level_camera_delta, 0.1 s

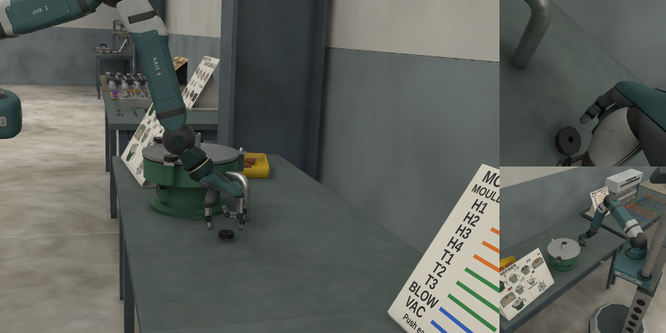R -38 446 1304, 0 100 0, 100 0 7, 36, tips 15 12 124, 15 82 126, 7 43 74. Base. Camera 482, 1 23 97, 100 -4 0

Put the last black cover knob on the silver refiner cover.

R501515500500500500501t499500500i500500500m500500499 B500500500
